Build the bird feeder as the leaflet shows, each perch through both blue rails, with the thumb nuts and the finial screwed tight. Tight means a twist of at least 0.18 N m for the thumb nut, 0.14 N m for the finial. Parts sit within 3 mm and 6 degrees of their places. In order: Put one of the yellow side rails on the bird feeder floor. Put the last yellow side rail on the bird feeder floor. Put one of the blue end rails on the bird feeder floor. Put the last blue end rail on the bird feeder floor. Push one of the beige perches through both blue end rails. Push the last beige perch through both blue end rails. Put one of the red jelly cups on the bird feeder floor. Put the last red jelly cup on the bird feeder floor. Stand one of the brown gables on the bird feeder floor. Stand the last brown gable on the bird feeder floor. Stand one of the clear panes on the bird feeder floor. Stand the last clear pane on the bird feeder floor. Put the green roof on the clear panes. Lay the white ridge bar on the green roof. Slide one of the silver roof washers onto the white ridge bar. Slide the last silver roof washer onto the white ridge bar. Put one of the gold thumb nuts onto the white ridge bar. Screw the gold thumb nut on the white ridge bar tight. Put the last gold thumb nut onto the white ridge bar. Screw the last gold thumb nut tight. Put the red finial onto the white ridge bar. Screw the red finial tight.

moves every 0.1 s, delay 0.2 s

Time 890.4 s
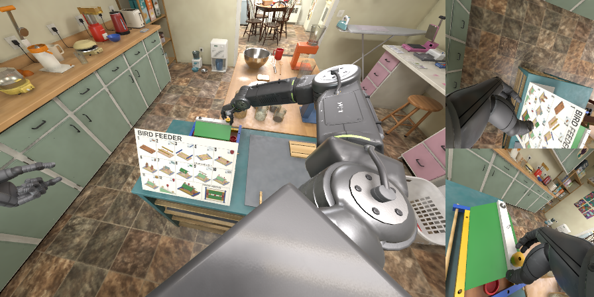C552 R506628395502600499438502578042t513512605i520567605m505567605r492534555l482533550e571550334 L394582292560540569532409525025t513487605i513434606m506463562r492466556l482467550e380536192 E465552

R501498498500449502500
R500498498500450502500
R500499498500457502500
R499499498500469501500
R500499498500483500500
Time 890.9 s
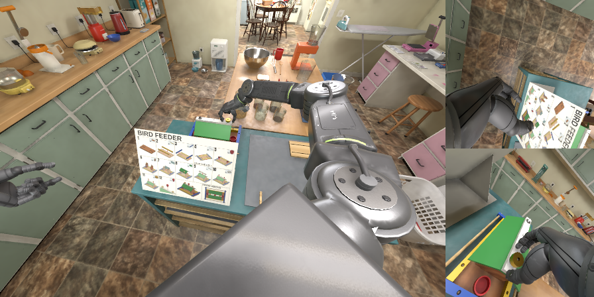C552 R506628396501600500402501518042t513512605i520567605m505567605r492534555l482533550e567560335 L394582292560540569532409525025t513487605i513434606m506463562r492466556l482467550e380536192 E465552

R500499498500493500500
R501499498
R501499498
hold
Rt500505500i500495500m500495500
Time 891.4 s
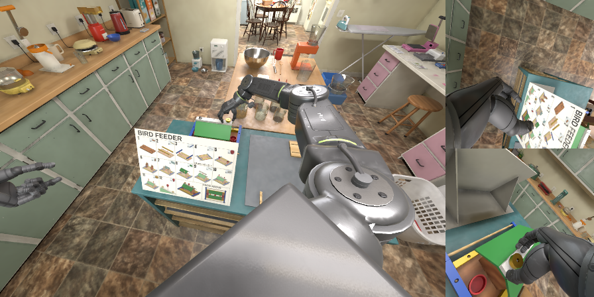C552 R506628395500600500401500490042t513512605i520567605m505567605r492534555l482533550e560563336 L394582292560540569532409525025t513487605i513434606m506463562r492466556l482467550e380536192 E465552

hold
Rt500505500i500495500
Rt500505500i500495500m500495500
Rt500505500i500495500
Rt500505500i500495500m500495500
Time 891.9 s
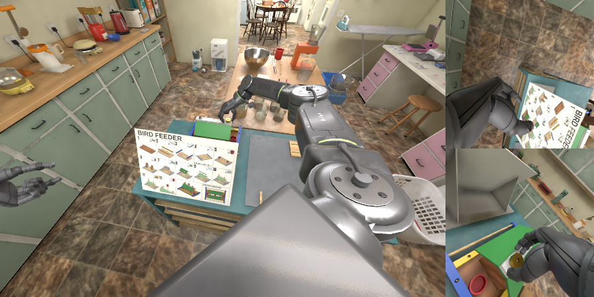C552 R506628395500600500401500490033t513516605i520562605m505562605r492534555l482533550e560563336 L394582292560540569532409525025t513487605i513434606m506463562r492466556l482467550e380536192 E465552

Rt500505500i500495500m500495500
Rt500505500i500495500m500495500
Rt500505500i500495500m500495500
Rt500500499i500495500m500501500
R501499499500503500500t500503499i500499500m500499500
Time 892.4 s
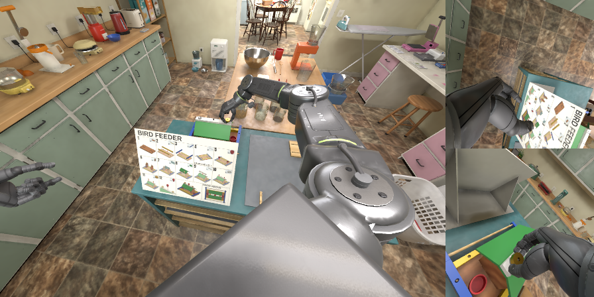C552 R506628395500600500401500490020t513522605i520555605m505556605r492534555l482533550e560563336 L394582292560540569532409525025t513487605i513434606m506463562r492466556l482467550e380536192 E465552

R501500499500510500500t500509498i499497499m500496499r500500499
R501500499500519500500t501515496i499495498m500493498r500500498l501500498
R501499499501528500500t501513497m500494498r500500497
R500499499501535500500m500493497
R500499499500539500500t502514496i499494498r500500498l501500498
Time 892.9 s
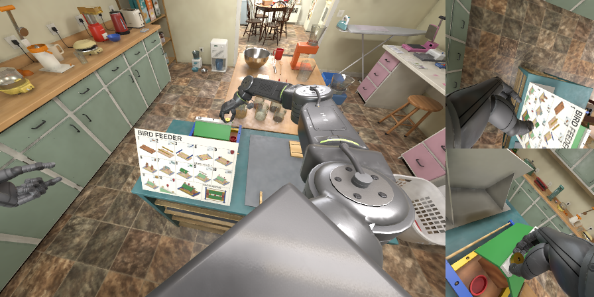C552 R506628395500600500400500500018t512524605i520553606m505556606r492534555l482533550e563563336 L394582292560540569532409525025t513487605i513434606m506463562r492466556l482467550e380536192 E465552

R500499499500540500500t502515496m500492497r500500498
R500500499500540501500t502516495i499494498r500500498l500500498e509480498
R499500499500540501500r500500498l500500498
R499500499500540501500m499492497r500500498l500500498
R499500499500540500500t503516495r499500498
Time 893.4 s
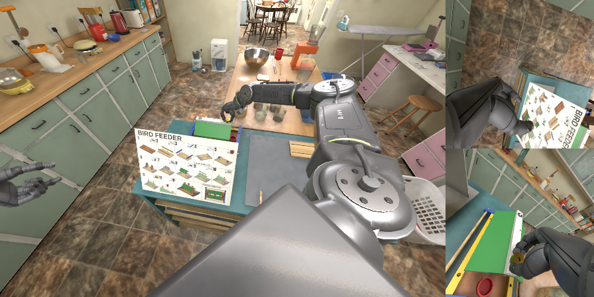C552 R506628396501600500416501554017t512524605i520552605m506555605r492533551l483533547e572557333 L394582292560540569532409525025t513487605i513434606m506463562r492466556l482467550e380536192 E465552

R500500500501540500500
R500499501501540500500r500501498l500501499
R501500501501541500500
R501500501501541500500e479503508
R501500501501541500500
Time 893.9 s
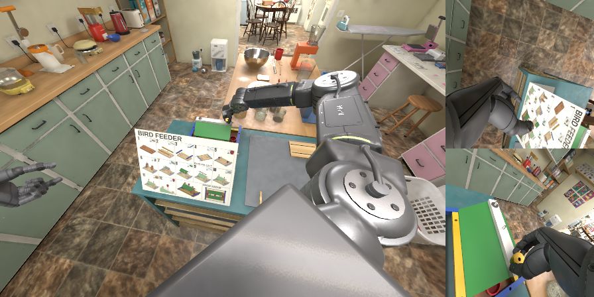C552 R506629396500600499462501592016t513525604i520552605m505556605r492533549l482533545e571553334 L394582292560540569532409525025t513487605i513434606m506463562r492466556l482467550e380536192 E465552

R502500500500541499500r499501499l500501499
R502499500500541499500
R502499500500541499500e466503509
R501500500500541500500e461497509
R501500499499538499500e459492508
